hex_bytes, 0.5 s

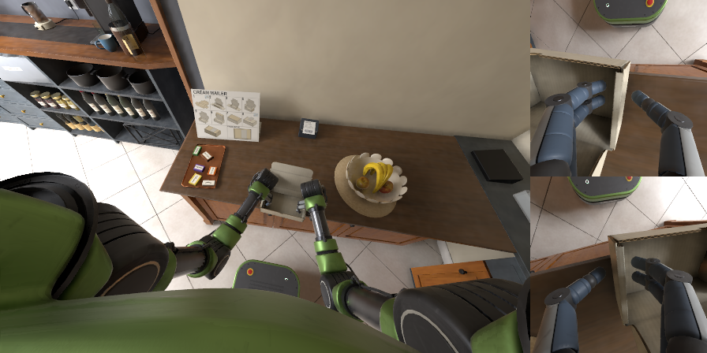R 203 872 315, -22 97 6, -94 -22 24, 35, tips 0 -27 145, 12 26 147, -12 26 146. L -12 872 369, 22 97 -6, -94 22 25, 36, tips 0 27 145, 12 -25 147, -12 -26 146. Base. Camera 924, 0 86 51, 100 0 0

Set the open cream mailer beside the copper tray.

800800800800800800D978008548008007967F98007B2800800800800800800800D888007AF800800863800800851800800800800
